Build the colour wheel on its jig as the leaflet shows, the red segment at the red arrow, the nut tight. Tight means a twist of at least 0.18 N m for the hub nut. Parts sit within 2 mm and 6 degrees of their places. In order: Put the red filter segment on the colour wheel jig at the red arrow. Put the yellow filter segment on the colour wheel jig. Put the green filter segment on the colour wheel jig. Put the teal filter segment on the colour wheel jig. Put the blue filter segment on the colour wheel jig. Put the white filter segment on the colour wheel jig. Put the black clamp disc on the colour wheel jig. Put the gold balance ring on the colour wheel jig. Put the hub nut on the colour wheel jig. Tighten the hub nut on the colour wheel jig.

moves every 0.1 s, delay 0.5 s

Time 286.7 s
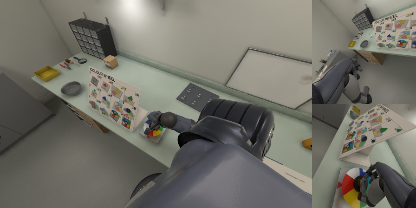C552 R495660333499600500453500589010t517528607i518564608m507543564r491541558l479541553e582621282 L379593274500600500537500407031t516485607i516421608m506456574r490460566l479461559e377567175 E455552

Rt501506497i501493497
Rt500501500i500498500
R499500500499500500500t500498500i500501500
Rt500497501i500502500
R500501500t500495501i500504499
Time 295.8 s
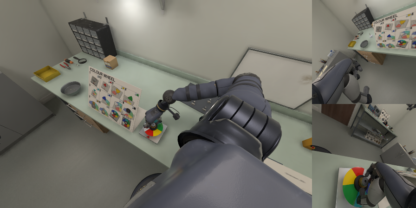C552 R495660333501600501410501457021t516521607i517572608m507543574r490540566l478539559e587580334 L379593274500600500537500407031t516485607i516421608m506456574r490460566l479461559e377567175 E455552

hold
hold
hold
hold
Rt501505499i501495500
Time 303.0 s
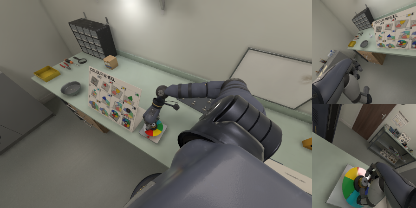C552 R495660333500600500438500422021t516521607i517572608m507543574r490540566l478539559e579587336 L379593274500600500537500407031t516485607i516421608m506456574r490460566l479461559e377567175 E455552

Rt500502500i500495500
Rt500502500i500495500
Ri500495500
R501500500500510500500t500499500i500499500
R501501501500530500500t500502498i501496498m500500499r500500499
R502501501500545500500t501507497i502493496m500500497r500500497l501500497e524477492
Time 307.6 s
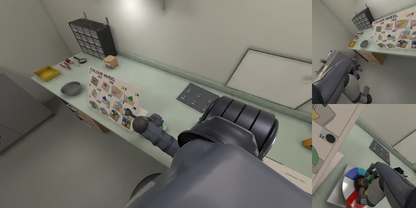C552 R496660332500600501559500581021t517522606i517572608m506543573r490541563l478540556e550634272 L379593274500600500537500407031t516485607i516421608m506456574r490460566l479461559e377567175 E455552

R498500499499441501500
R499499500499448501500
R500499501499457501500
R500499501499463501500
R501499501499465501500
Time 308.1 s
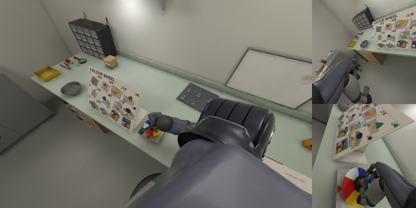C552 R495660333501600501450500586021t517522606i517572608m506543574r490540566l478539559e587615294 L379593274500600500537500407031t516485607i516421608m506456574r490460566l479461559e377567175 E455552

R501499502500467501500
R501499502500469501500
R500500501500469500500
R499500500499465500500
R499499499499458500500
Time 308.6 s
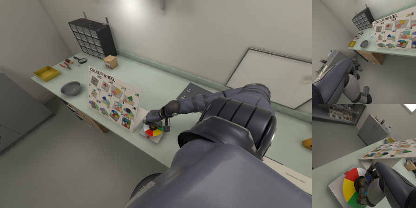C552 R495661332501600500401501514021t517522606i517572608m506543574r490540566l479539560e593582327 L379593274500600500537500407031t516485607i516421608m506456574r490460566l479461559e377567175 E455552

R499499499499455501500
R499499500500470501500
R499499500500488500500
hold
hold
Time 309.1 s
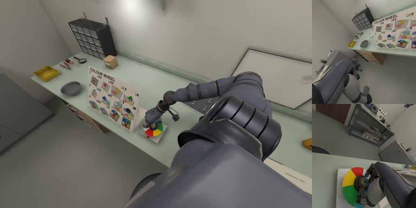C552 R495661333501600501411501455021t517522606i517572608m506543574r490540566l479539560e586579335 L379593274500600500537500407031t516485607i516421608m506456574r490460566l479461559e377567175 E455552

hold
hold
Rt500504500i500496500
R501501500t501505500i501495500
Ri501495500
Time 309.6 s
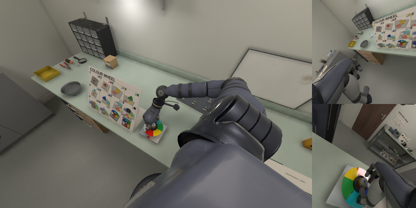C552 R495660332500600500438500422021t517522606i517572608m506543574r490540566l479539560e580587336 L379593274500600500537500407031t516485607i516421608m506456574r490460566l479461559e377567175 E455552

Rt500503500i500495500
Ri501495500
Ri501495500
R500500500500503500500t500499499i501498499
R500500501500520500500t500504498i500495497m500500498r500501498l500500498
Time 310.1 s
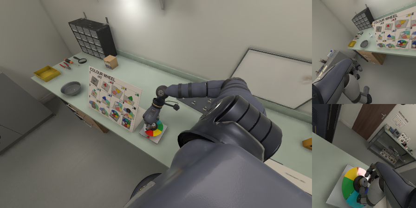C552 R495660332500600500438500422018t517523607i517570608m506543574r490540566l479539560e580587336 L379593274500600500537500407031t516485607i516421608m506456574r490460566l479461559e377567175 E455552

R501500501500538500500t501508496i501492495m500500497r500500497
R502500501501544500500t501510497i501491496m500500497l501500497
R501500501500540500500t501510496i502489495m500500497r500500497
R501500500500535501500t501509497i502488495m500500497r500500497l501501498e513492491
R500500499500534501500m500500497l500500498e516508481
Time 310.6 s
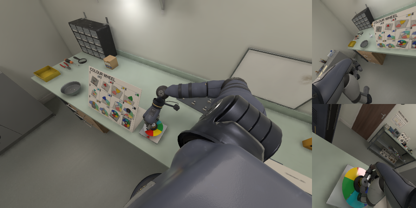C552 R495660332500600500437500423012t517526607i518564608m506543574r490540566l479539560e580586336 L379593274500600500537500407031t516485607i516421608m506456574r490460566l479461559e377567175 E455552

R500500499500535500500m500500497r500500497l500500498e516522473
R500500499500536500500t501510496m500500497l500500498
R499500499500537500500
R499500499500542500500m500500497r500501497l500501498
R500500500500549500500
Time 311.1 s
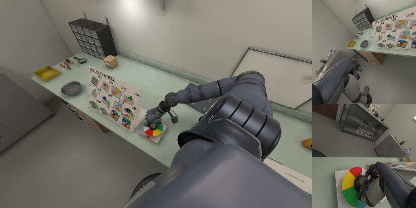C552 R495661333501600500403501475010t517528606i518565608m506543570r490540562l479540557e589577333 L379593274500600500537500407031t516485607i516421608m506456574r490460566l479461559e377567175 E455552

R500500500500556500500
R499500500501560499500t504510496m500501498r500501499l500501498
R498500499500561499500
R497500499500561500500
R499500501500497500500t505510495i502490495r500501499e503498503
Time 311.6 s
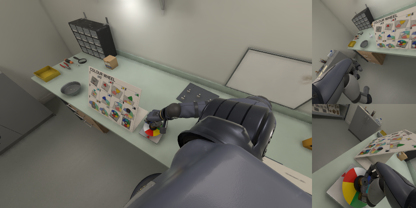C552 R495660333500600500412500547010t515528607i518564608m506543566r490540559l478540553e595596313 L379593274500600500537500407031t516485607i516421608m506456574r490460566l479461559e377567175 E455552

Re535480526
R499500501
hold
R496500500500500499500
R498500499500500500500
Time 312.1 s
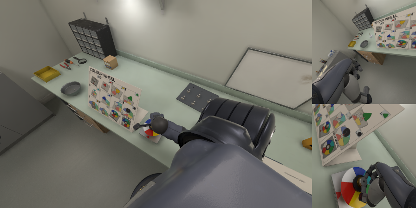C552 R496660333499600500499500600010t514528607i518563607m506544563r490541557l478542551e569628275 L379593274500600500537500407031t516485607i516421608m506456574r490460566l479461559e376567175 E455552

hold
hold
hold
hold
R500500500500500500500
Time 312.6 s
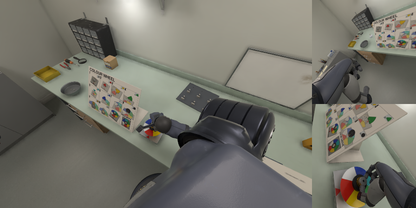C552 R497660333499600500475500597010t518528607i518563608m506544563r490542556l478542551e579623281 L379593274500600500537500407031t516485607i516421608m506456574r490460566l479461559e377567175 E455552

hold
hold
hold
Rt500506497i501494497
Rt500501500i500499500
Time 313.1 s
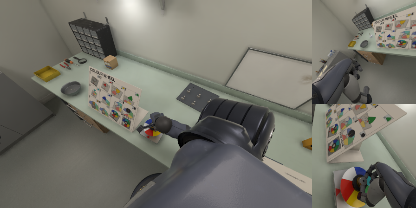C552 R497660333498600500475499597010t518528607i518563608m506544563r490542556l478542551e579623281 L379593274500600500537500407031t516485607i516421608m506456574r490460566l479461559e377567175 E455552

Rt500499500i500501500
Rt500497500i500503500
Rt500496500i500503500
Rt499494500i499507500m500500502r500499502l500499501
Rm500499506r500497503
Rt498498500i499504500r500499506l500499504
Rt499500499m500500506r500499504l501499503
Rm500500506r500500503l501499506
R498500500500494499500m500500505r500500502
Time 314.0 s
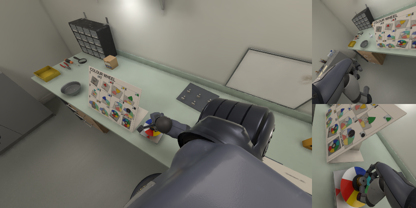C552 R497660333498600500475499597014t519526607i518566608m506544563r490542556l478542551e580623281 L379593274500600500537500407031t516485607i516421608m506456574r490460566l479461559e377567175 E455552

R494500499500480498500r500500502l500499504
R493500499500468498500r500500502l500500502
R496500499499463499500m500500501r500500502
R500499500499468500500r500500502
R501499500499483501500r500500502
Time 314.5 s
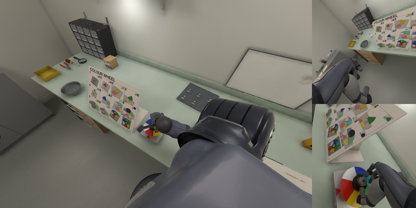C552 R497660333498600500475499597021t517522606i517572608m506544571r490540561l478540555e580623281 L379593274500600500537500407031t516485607i516421608m506456574r490460566l479461559e377567175 E455552

R500499500500495501500
hold
hold
hold
hold
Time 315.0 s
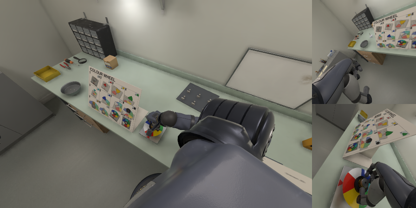C552 R495660332501600500431501572020t517522606i517572608m506543574r490540565l478539559e590610298 L379593274500600500537500407031t516485607i516421608m506456574r490460566l479461559e377567175 E455552

R502501500
R502501499t500504500i500495500
R502500499t500505500i501495500
Ri501495500
Ri501495500
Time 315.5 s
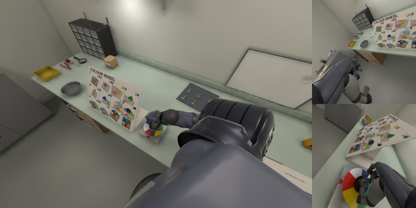C552 R495660333501600500428500569020t517522606i517572608m506543574r490540566l478539559e592609299 L379593274500600500537500407031t516485607i516421608m506456574r490460566l479461559e377567175 E455552

Ri500495500
Rt501502500i500499500
Rt500501499i500496498
Rt501509496i502489494m500500497r500501498l501500499
Rt501516493i503482490r500500497l501500497
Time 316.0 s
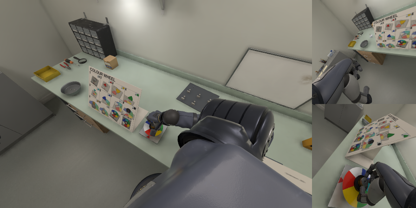C552 R496660333501600500428500569014t517526606i517567608m506543574r490540566l478539559e592608299 L379593274500600500537500407031t516485607i516421608m506456574r490460566l479461559e377567175 E455552

Rt502518492i504481489m500500497
Rt502520491i504479488m500500497r500500497
Rt502516494i504483491m500500497r500500497l500500498
Rt501511496i503486494m500500497l500500498
R499500499499501500500i500486493m500500497r500500497l500501498
R499500498500510500500t501514494i497485492m500500497l500501498
R501500499500520500500t502516493i500483490m500500497r500501497l500501498e486522476
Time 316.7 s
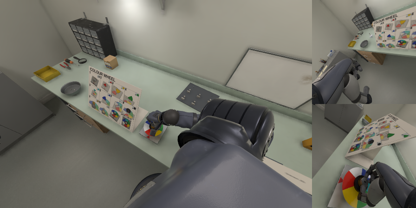C552 R496660332501600500428500569010t517528606i517564608m506543571r491540563l479539556e592608299 L379593274500600500537500407031t516485607i516421608m506456574r490460566l479461559e377567175 E455552

R501500500500525500500t504518491i503481488m500500497l500501498
R501501500500525499500t504520489i503479486l500501498
R501501500500520499500t505520489i505479487m500501498r499501498
R501500500500513500500
R501500500500510500500r499501499
